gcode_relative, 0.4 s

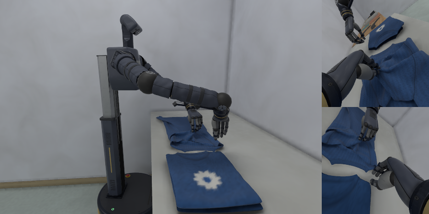R 570 -385 113, 0 0 -100, 23 97 0, 14, tips 15 33 125, 21 62 125, 4 61 126, -13 62 122, -28 64 109. L 483 -178 63, 6 -23 -97, -28 93 -24, 0, tips 13 -40 125, 22 -51 126, 1 -51 126, -13 -47 122, -27 -49 109. Base. Camera 378 -1178 447, -9 97 -23, 100 9 -2

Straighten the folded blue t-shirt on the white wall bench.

T2 G91 G1 X7.6 Y0.5 Z-0.3 A0.3 B0.0 C0.0 S0.0
